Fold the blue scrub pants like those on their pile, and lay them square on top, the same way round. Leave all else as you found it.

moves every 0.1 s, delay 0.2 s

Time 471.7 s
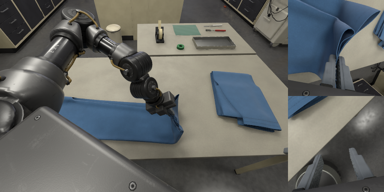C552 R633624281513597522587499450050e651535217 L529629326560580502580440501005e438555363 E530552

L495499500
hold
hold
hold
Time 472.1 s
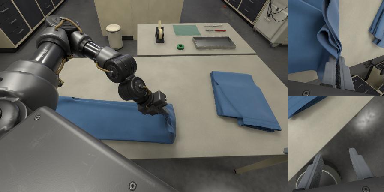C552 R633624281513597522587499450050e651535217 L525628326564577502577436501005e431558362 E530552

hold
hold
hold
hold
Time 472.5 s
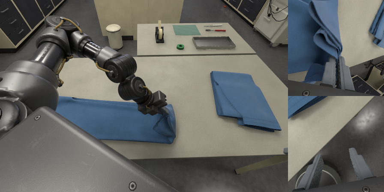C552 R633624281513597522587499450050e651535217 L525628326564577502577436501005e431558362 E530552

hold
hold
hold
hold
